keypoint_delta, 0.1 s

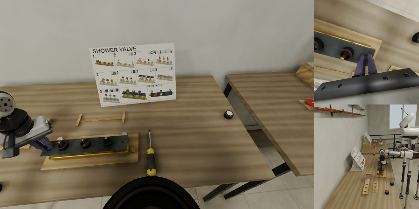R -398 460 224, 0 100 2, -81 1 -58, 9. Base. Head -6 47. Camera 557, 0 73 68, 100 0 0

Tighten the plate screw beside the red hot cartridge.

R500500500512500508488500491 B500500500
